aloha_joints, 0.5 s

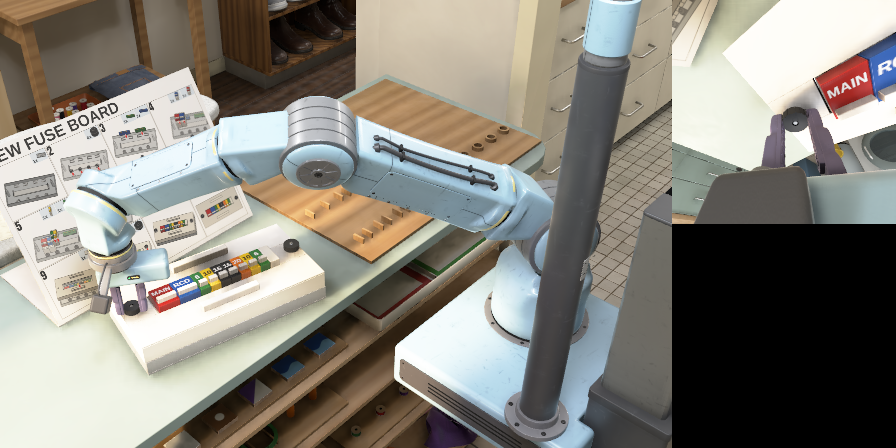R joints -59 56 -23 64 0 75 48, 494 489 79, 0 0 -100, -55 -84 0, 23. Torso joints 530. Base. Camera -423 960 948, 56 -58 -59, -72 -69 -1
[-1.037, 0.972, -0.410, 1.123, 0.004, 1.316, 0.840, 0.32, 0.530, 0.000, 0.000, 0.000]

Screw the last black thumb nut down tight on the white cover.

[-1.142, 1.018, -0.673, 1.155, 0.229, 1.366, 1.720, 0.00, 0.530, 0.000, 0.000, 0.000]
